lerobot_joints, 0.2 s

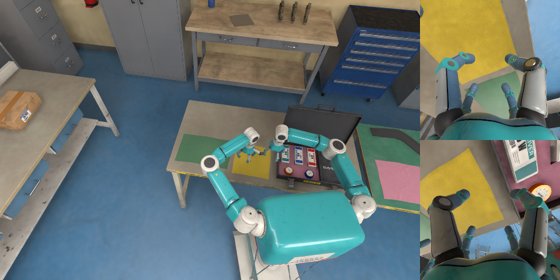R joints 93 22 -67 75 90 -96 -110, 488 -7 120, -1 0 -100, -100 -2 1, 90, tips 0 -52 123, 52 0 123, 0 52 123, -52 0 123. L joints 85 47 -64 94 -88 97 -115, 490 166 118, 0 0 -100, -100 -2 0, 71, tips 0 42 123, 42 0 123, 0 -42 123, -42 0 123. Torso joints 357. Base. Camera -242 480 1360, 57 -7 -82, -11 -99 1
{"right_j1.pos": 93.3, "right_j2.pos": 22.2, "right_j3.pos": -66.6, "right_j4.pos": 74.9, "right_j5.pos": 89.8, "right_j6.pos": -96.4, "right_j7.pos": -109.9, "right_grip.pos": 72, "right_thumb_x.pos": 0.0, "right_thumb_y.pos": -51.7, "right_thumb_z.pos": 123.0, "right_index_x.pos": 51.7, "right_index_y.pos": 0.0, "right_index_z.pos": 123.4, "right_middle_x.pos": 0.0, "right_middle_y.pos": 52.1, "right_middle_z.pos": 123.1, "right_ring_x.pos": -51.7, "right_ring_y.pos": 0.0, "right_ring_z.pos": 122.9, "left_j1.pos": 84.7, "left_j2.pos": 47.3, "left_j3.pos": -64.2, "left_j4.pos": 94.0, "left_j5.pos": -88.4, "left_j6.pos": 96.6, "left_j7.pos": -114.9, "left_grip.pos": 56, "left_thumb_x.pos": 0.0, "left_thumb_y.pos": 41.8, "left_thumb_z.pos": 123.2, "left_index_x.pos": 41.7, "left_index_y.pos": 0.0, "left_index_z.pos": 123.1, "left_middle_x.pos": 0.0, "left_middle_y.pos": -42.3, "left_middle_z.pos": 123.4, "left_ring_x.pos": -41.9, "left_ring_y.pos": 0.0, "left_ring_z.pos": 123.3, "t1.pos": 356.9, "forward.pos": 0.0, "left.pos": 0.0, "turn_left.pos": 0.0}

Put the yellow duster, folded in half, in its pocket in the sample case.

{"right_j1.pos": 94.0, "right_j2.pos": 15.1, "right_j3.pos": -68.0, "right_j4.pos": 66.3, "right_j5.pos": 87.5, "right_j6.pos": -94.4, "right_j7.pos": -112.2, "right_grip.pos": 71, "right_thumb_x.pos": 0.0, "right_thumb_y.pos": -52.2, "right_thumb_z.pos": 123.0, "right_index_x.pos": 51.9, "right_index_y.pos": 0.0, "right_index_z.pos": 123.5, "right_middle_x.pos": 0.0, "right_middle_y.pos": 52.3, "right_middle_z.pos": 123.2, "right_ring_x.pos": -51.3, "right_ring_y.pos": 0.0, "right_ring_z.pos": 122.9, "left_j1.pos": 83.9, "left_j2.pos": 45.0, "left_j3.pos": -65.4, "left_j4.pos": 84.7, "left_j5.pos": -90.7, "left_j6.pos": 94.6, "left_j7.pos": -121.9, "left_grip.pos": 56, "left_thumb_x.pos": 0.0, "left_thumb_y.pos": 42.0, "left_thumb_z.pos": 123.2, "left_index_x.pos": 42.1, "left_index_y.pos": 0.0, "left_index_z.pos": 123.1, "left_middle_x.pos": 0.0, "left_middle_y.pos": -43.1, "left_middle_z.pos": 123.4, "left_ring_x.pos": -42.2, "left_ring_y.pos": 0.0, "left_ring_z.pos": 123.4, "t1.pos": 356.9, "forward.pos": -0.1, "left.pos": 0.0, "turn_left.pos": 0.0}
